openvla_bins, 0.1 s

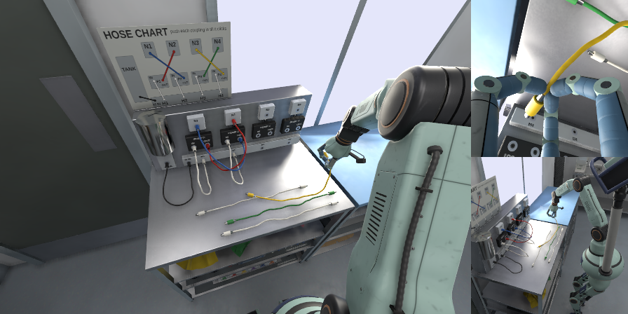R 396 22 774, 2 56 83, -99 15 -8, 4, tips 0 -13 132, 8 5 132, -5 6 131. Base. Head -15 45. Camera 696, 0 -71 -71

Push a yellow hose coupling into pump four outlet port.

122 114 143 128 125 125 0 128 128 128 128 128 128 128 128 128 128 128 128 128 128
